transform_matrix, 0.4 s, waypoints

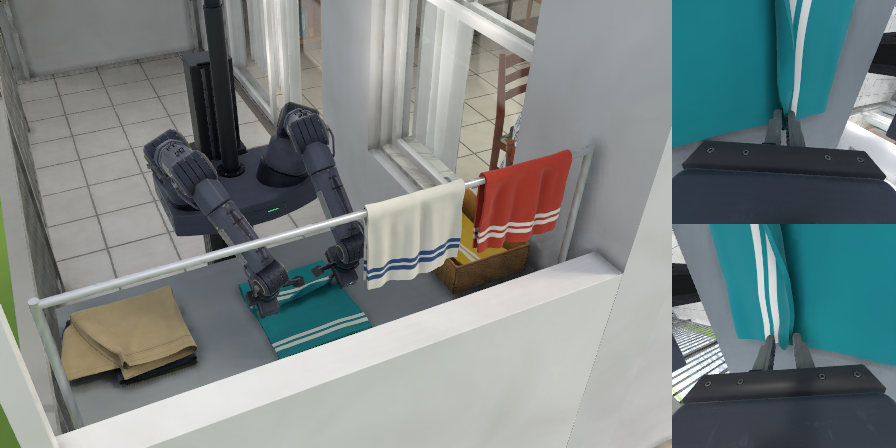R 472 -101 832, -51 0 -86, 86 0 -51, 25. L 460 130 832, -50 0 -86, -86 -1 50, 6. Base. Camera 1794 -497 2143, -72 34 -60, 43 90 0
right matrix: 0.000 0.858 -0.514 0.472 1.000 -0.003 -0.005 -0.101 -0.006 -0.514 -0.858 0.832; gripper: 0.025
left matrix: 0.010 -0.865 -0.502 0.460 -1.000 -0.009 -0.004 0.130 -0.001 0.502 -0.865 0.832; gripper: 0.006
base: 0.000 0.000 0.000

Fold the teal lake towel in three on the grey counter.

right matrix: 0.000 0.876 -0.483 0.472 1.000 0.001 0.001 -0.099 0.001 -0.483 -0.876 0.837; gripper: 0.050
left matrix: 0.002 -0.881 -0.474 0.459 -1.000 0.001 -0.006 0.129 0.006 0.474 -0.881 0.838; gripper: 0.050
base: 0.000 0.000 -0.001
